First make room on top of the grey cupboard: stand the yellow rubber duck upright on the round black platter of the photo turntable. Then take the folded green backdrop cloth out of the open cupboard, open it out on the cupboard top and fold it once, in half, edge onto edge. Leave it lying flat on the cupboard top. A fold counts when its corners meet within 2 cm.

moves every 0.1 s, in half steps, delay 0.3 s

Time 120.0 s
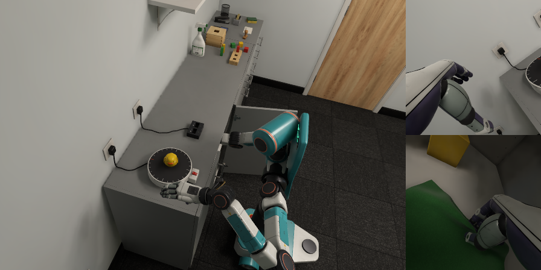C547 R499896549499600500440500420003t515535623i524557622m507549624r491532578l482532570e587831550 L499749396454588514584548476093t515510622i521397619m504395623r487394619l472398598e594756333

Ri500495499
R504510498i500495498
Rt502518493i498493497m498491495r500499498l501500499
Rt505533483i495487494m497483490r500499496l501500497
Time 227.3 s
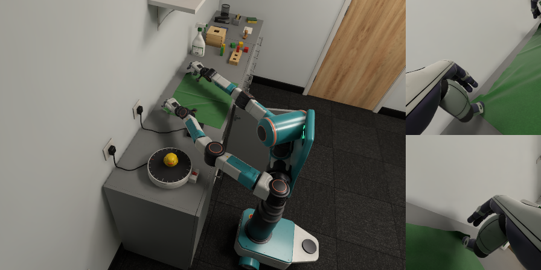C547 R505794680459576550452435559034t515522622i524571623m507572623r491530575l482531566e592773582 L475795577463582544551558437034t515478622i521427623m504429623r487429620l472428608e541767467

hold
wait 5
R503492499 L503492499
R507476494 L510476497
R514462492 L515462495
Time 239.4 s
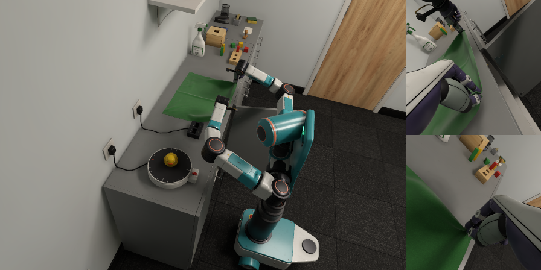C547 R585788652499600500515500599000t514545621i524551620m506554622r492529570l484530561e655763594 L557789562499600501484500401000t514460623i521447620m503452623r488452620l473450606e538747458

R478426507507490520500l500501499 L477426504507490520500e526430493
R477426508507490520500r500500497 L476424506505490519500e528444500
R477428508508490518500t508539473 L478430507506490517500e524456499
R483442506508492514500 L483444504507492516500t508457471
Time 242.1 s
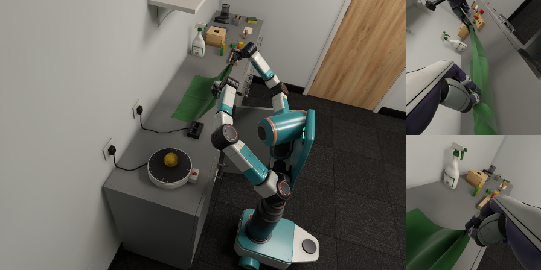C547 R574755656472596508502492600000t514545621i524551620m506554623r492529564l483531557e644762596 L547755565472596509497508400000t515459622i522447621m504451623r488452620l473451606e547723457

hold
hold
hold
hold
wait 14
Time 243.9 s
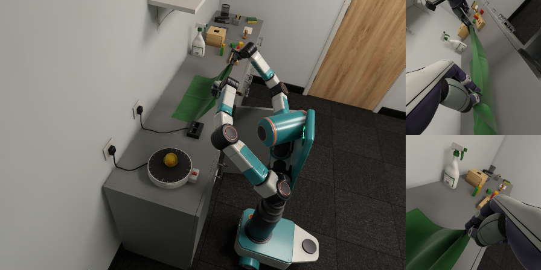C547 R574755656472596508502492600000t514545621i524551620m506554623r492529564l483531557e644762596 L547755565472596509497508400000t515459622i522447621m504451623r488452620l473451606e547723457

Li497525487
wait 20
R474502505500500504500 L475504503501496503500
R449508510502500507500 L450508508502494505500
R431514512502500507500 L433512513504494506500
R428514515503500508500 L430514514506492507500e495516507
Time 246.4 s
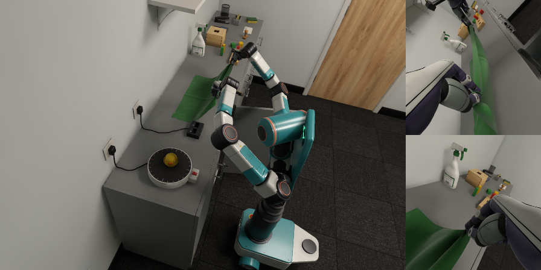C547 R574755656472596508502492600000t514545621i524551620m506554623r492529564l483531557e644762596 L547755565472596509497508400000t515458622i522447621m504451623r488452620l473451606e547723457

R428516515503500508500 L431516512505492508500e496516505
R428522513503500508500 L431522512505494508500e493522512
R436526512503500508500 L437528512503494508500
R447530510504500506500 L447530510504494506500
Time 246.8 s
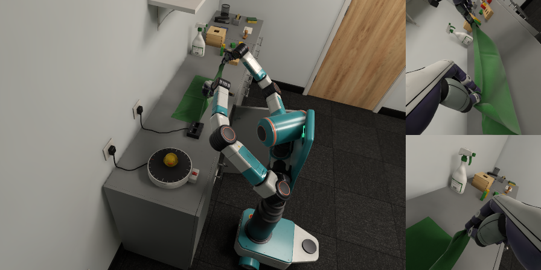C547 R558758659467594509502491600000t514545621i524551620m506554623r492529564l483531557e634763596 L531758568467594510503511401000t515458622i522447621m504451623r488452620l473450606e546727458

R456532509502498505500 L457530507504496506500
R461534506502498505500 L461532506504496506500
R466536506 L466536506502498505500
R467538507503498503500e485510499 L467538507502498505500
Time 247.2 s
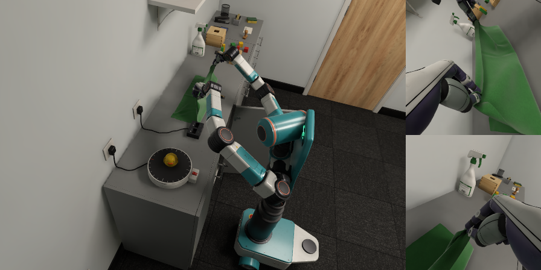C547 R544764662462592511502489599000t514545621i524551620m506554623r492529564l483531557e623766595 L518764571462592511506515401000t515458622i522447621m504451623r488452620l473450606e545733460

R467540507e488508498 L468540505502498505500e489536506
R468540505501498503500 L468540505502498505500
R468540505501498503500 L470540506502498505500
R470538506503498503500 L470540506502498505500e495534507
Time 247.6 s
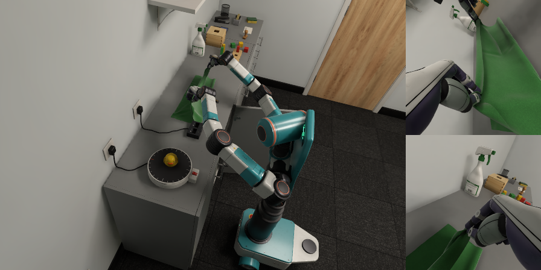C547 R536773664460591512501488599000t514545621i524551620m506554623r492529564l483531557e619768594 L509773572458590512508517402000t515458622i522447621m504451623r488452620l473450606e543738462

R473534504 L473534504503498503500e493540506
R479526505501498503500 L477528504503498503500e496532505
R489514502 L489516502e499516504
hold
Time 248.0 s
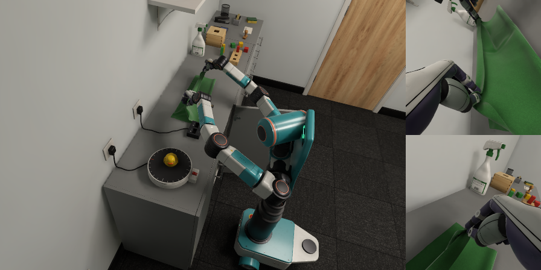C547 R529782665458590512500487599000t514545621i524551620m506554623r492529564l483531557e615771593 L503782574455588513508518402000t515458622i522447621m504451623r488452620l473450606e541746463

L501498498
hold
hold
hold
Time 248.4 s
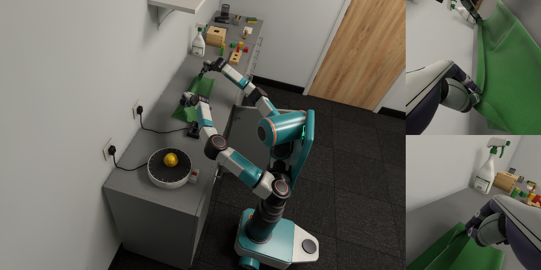C547 R527785666458590512499487599000t514545621i524551620m506554623r492529564l483531557e613772592 L500785574454588513509519402000t515458622i522447621m504451623r488452620l473450606e541751464

hold
hold
hold
hold
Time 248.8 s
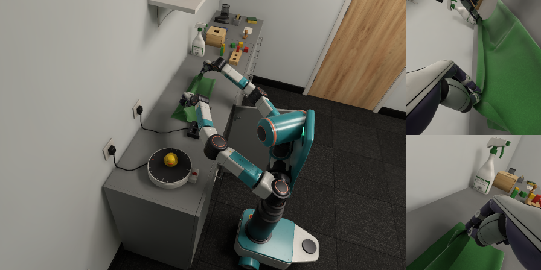C547 R527785666458590512499487599000t514545621i524551620m506554623r492529564l483531557e613772592 L500785574454588513509519402000t515458622i522446621m504451623r488452620l473450606e541751464

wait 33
Lt508459471
hold
hold
hold
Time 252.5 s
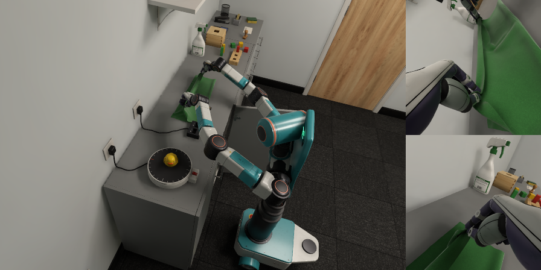C547 R527785666458590512499487599000t514545621i524551620m506554623r492529564l483531557e613772592 L500785574454588513509519402000t515458622i522446621m504451623r488452620l473450606e541751464

hold
hold
hold
hold
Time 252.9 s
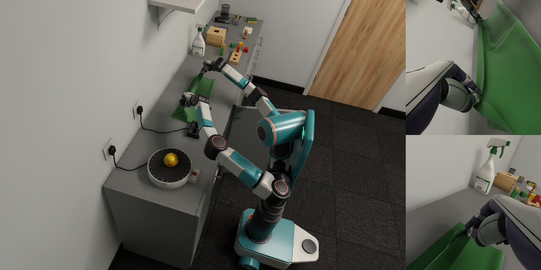C547 R527785666458590512499487599000t514545621i524551620m506554623r492529564l483531557e613772592 L500785574454588513509520402000t515458622i522446621m504451623r488452620l473450606e541751464

hold
hold
hold
hold
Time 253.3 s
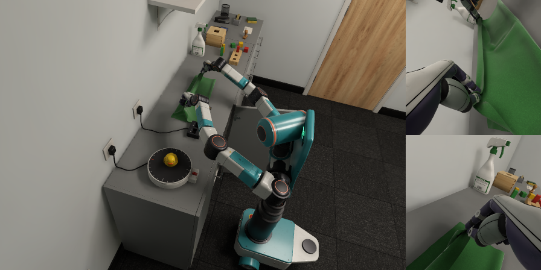C547 R527785666458590512499487599000t514545621i524551620m506554623r492529564l483531557e613772592 L500785574454588513509520402000t515458622i522446621m504451623r488452620l473450606e541751464

hold
hold
hold
hold
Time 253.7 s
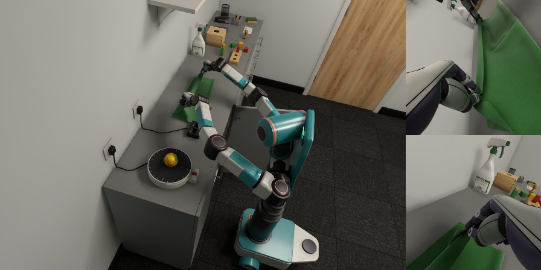C547 R527785666458590512499487599000t514545621i524551620m506554623r492529564l483531557e613772592 L500785574454588513509520402000t515457622i522446621m504451623r488452620l473450606e541751464

hold
R514480497501502498500 L514478497499502497500
R528460494500502496500 L528458494496504494500
R540444492498502495500 L538446489494504493500
R542440491496502494500 L542442491495504492500
R542440491496504494500 L542440491495506492500
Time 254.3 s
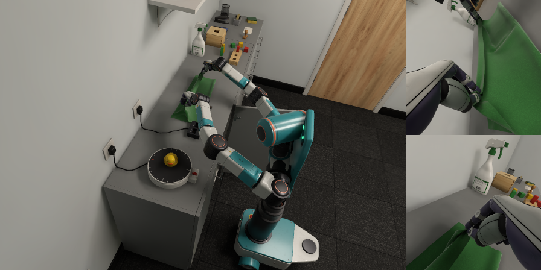C547 R529782665459590512500486599000t514545621i524551620m506554623r492529564l483531557e614772592 L502782574455589513508519402000t515457622i522446621m504451623r488452620l473450606e541750464

R545442489498504493500 L545440489495506492500
R549446489498502493500 L547444488495506492500
R553450486497502492500 L552450488495506490500e512456492
R555460485497502492500 L555460485495506490500e511450487
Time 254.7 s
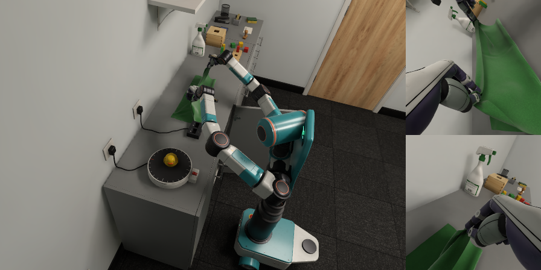C547 R538769663463592511502489599000t514545621i524551620m506554623r492529564l483531557e617767593 L511769572461592511505514401000t515457622i522446621m504451624r488452620l473450606e542743463

R557470485497502492500 L558470484495506492500
R560484484495500490500 L558486484495504492500
R558496482497500490500 L558494482495504490500
R556504483497500490500 L557504481497504490500
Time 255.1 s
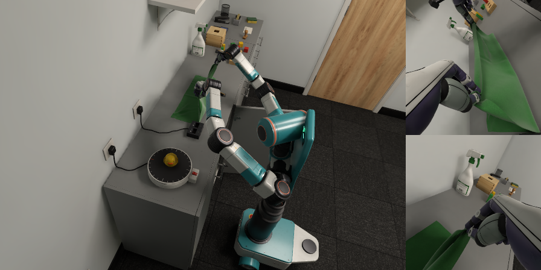C547 R550760660469594510503490599000t514545621i524551620m506554623r492529564l483531557e623763595 L524760568468594509502510401000t515457622i522446621m504451624r488452620l473450606e544734461

R551510485497500492500 L551512485497504492500e496492488
R541518488498500495500i493479489 L539518487497502492500
R534522490498500495500 L536522490
R529524492498500495500 L529526492498500495500
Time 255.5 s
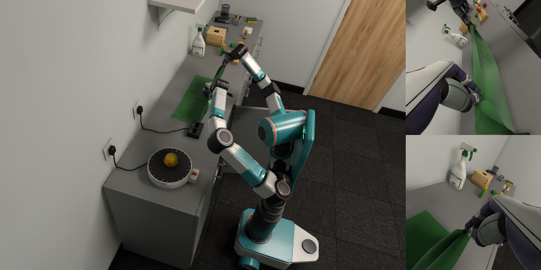C547 R563759656475597508502492600000t514545621i524551620m506554623r492529564l483531557e632763596 L536760565475596508499508400000t515457622i522446621m504451624r488452620l473450606e543731458

R524528492498500495500 L524528492498500495500
R524530494 L522528493500500496500
R521524495499500497500 L519524495500500496500
R512512496 L512514496
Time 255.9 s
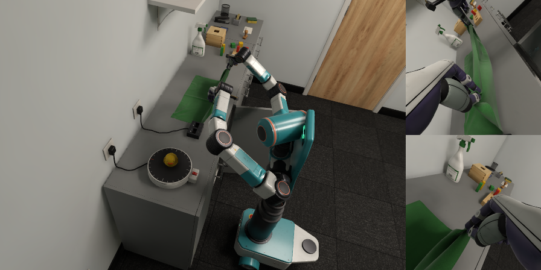C547 R570764654479597507502493600000t514545621i524551620m506554623r492529564l483531557e642764596 L543764563478597506499506400000t515457622i522446621m504451624r488452620l473450606e542731456

hold
R500500500
hold
hold
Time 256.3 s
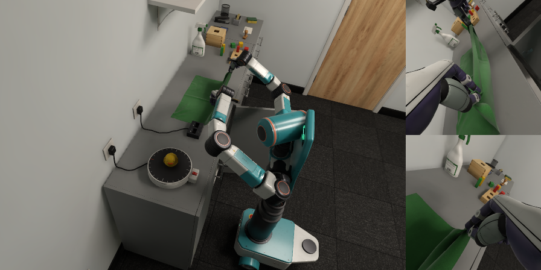C547 R574770653481598506502494600000t514545621i524551620m506554623r492529564l483531557e649764595 L547770562481598506499505400000t515457622i522446621m504451624r488452620l473450606e541733455

hold
R501498498
hold
hold
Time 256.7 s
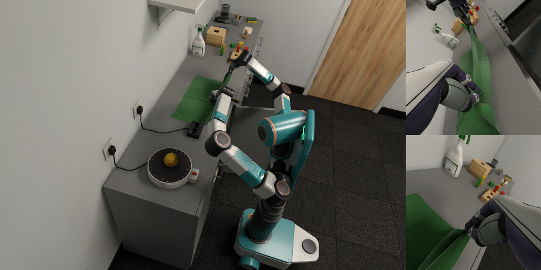C547 R574770653481598506502494600000t514545621i524551620m506554623r492529564l483531557e649764595 L547770562481598505499505400000t515457622i522446621m504451624r488452620l473450606e541733455

hold
hold
hold
hold
hold
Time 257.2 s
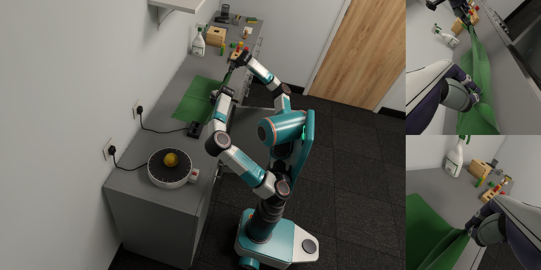C547 R574770653481598506502494600000t514545621i524551620m506554623r492529564l483531557e649764595 L547770562481598505499505400000t515457622i522446621m504451624r488452620l473450606e541733455

hold
hold
hold
hold
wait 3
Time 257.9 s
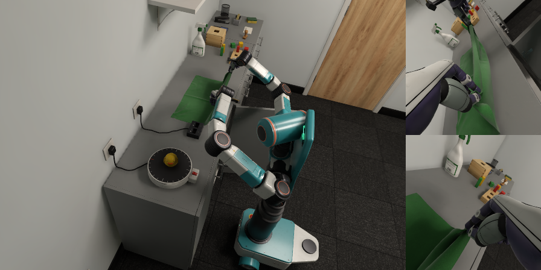C547 R574770653481598506502494600000t514545621i524551620m506554623r492529564l483531557e649764595 L547770562481598505499505400000t515457622i522446621m504451624r488452620l473450606e541733455

hold
hold
hold
hold
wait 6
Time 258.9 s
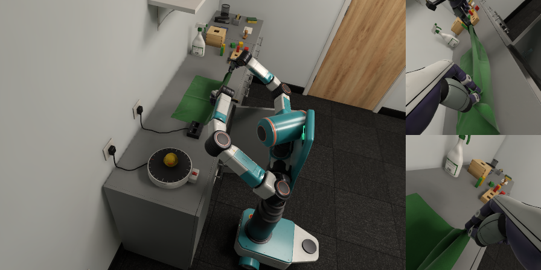C547 R574770653481598506502494600000t514545621i524551620m506554623r492529564l483531557e649764595 L547770562481598505499505400000t515457622i522446621m504451624r488452620l473450606e541733455

hold
hold
hold
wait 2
R481496505 L481494504500500504500
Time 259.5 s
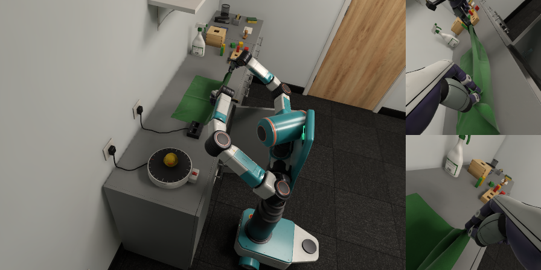C547 R574770653481598506502494600000t514545621i524551620m506554623r492529564l483531557e649764595 L547770562481598505499505400000t515457622i522446621m504451624r488452620l473450606e541733455

R462494511499498502500 L462490511502498507500
R450494513501498503500e449504504 L450490513503496508500
R449494515501500503500 L450488513503496508500
R448494512500500504500 L450490513503496508500e505500508
R447500514 L447496516505496508500
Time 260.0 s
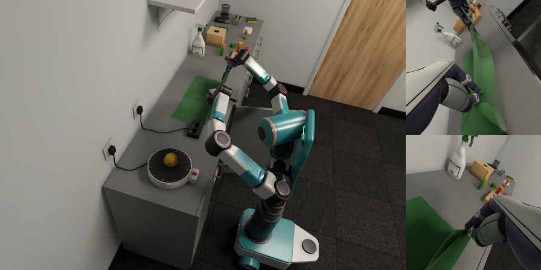C547 R568769655480598506501495600000t514545621i524551620m506554623r492529564l483531557e644765596 L541768564478597506500506400000t515457622i522446621m504451624r488452620l473450606e541733456

R449506515501500503500 L449502517505496510500
R450510513 L449510515503496508500
R452516514 L450516513503496508500
R454520513502500501500 L453520512505496508500
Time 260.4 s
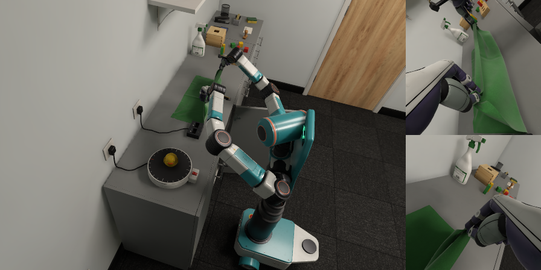C547 R556769658478597505501495600000t514545621i524551620m506554623r492529564l483531557e631765596 L529767567472596508502509400000t515457622i522446621m504451624r488452620l473450606e542734458

R457522511 L454524513505496508500
R457524511 L456526513503496508500
R462524511503498503500 L462528511503496508500e502514511
R469524509 L469526507
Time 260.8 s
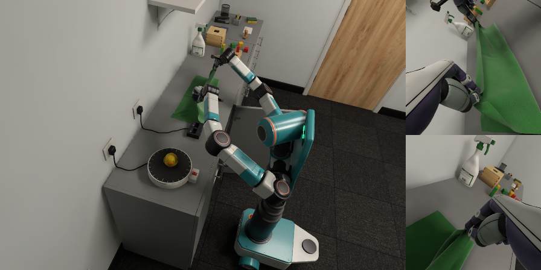C547 R545773661477597506501494600000t514545621i524551620m506554623r492529564l483531557e620765594 L518771570466593510505512401000t515457622i522446621m504451624r488452620l473450606e542739460

R476524508502498501500 L474524507503498503500
R474524507502498501500 L474528507503496503500
R474526507503498503500 L474528507502496505500
R476526506503496503500 L476526506503496503500
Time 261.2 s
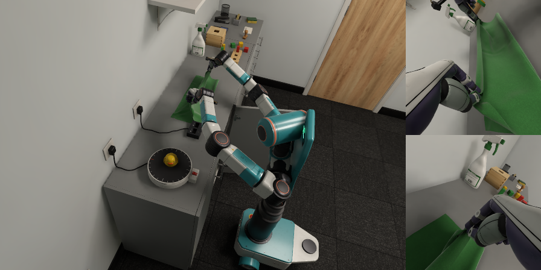C547 R537778664476597506500493600000t514545621i524551620m506554623r492529564l483531557e612766592 L510777573462592511506515401000t515457622i522446621m504451624r488452620l473450606e542743463

R478522507 L478526507503496503500
R481520505502498501500 L481524505
R489512502502498501500 L489512502
L496502499501500503500
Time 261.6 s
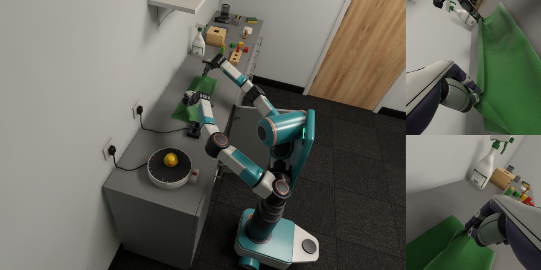C547 R532784665475596507498492600000t514545621i524551620m506554623r492529564l483531557e608768590 L504783574459591512509516402000t515457622i522447621m504451624r488452620l473450606e542748465

L501498498
hold
hold
hold
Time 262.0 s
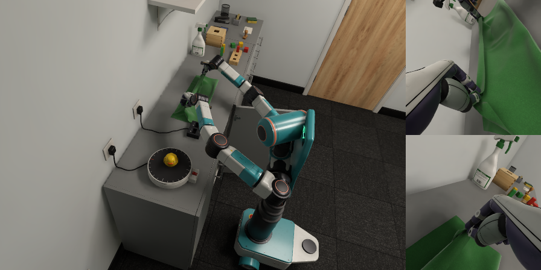C547 R529787666474596508497491600000t514545621i524551620m506554623r492529564l483531557e606769590 L502786575458590512509518402000t515457622i522446621m504451624r488452620l473450606e542750466

L502498501
hold
hold
hold
hold
